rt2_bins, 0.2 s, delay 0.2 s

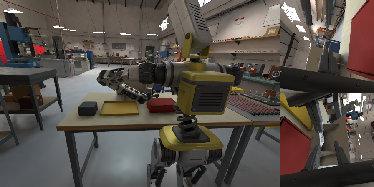R 423 17 216, 56 79 -24, 14 20 97, 34. L 433 92 180, 82 -57 0, 0 0 -100, 0. Base. Camera -512 311 485, 94 -10 -32, -9 -99 5

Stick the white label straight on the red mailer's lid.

0 139 144 121 139 119 128 148 128 128 128 128 128 128 255 128 128 128
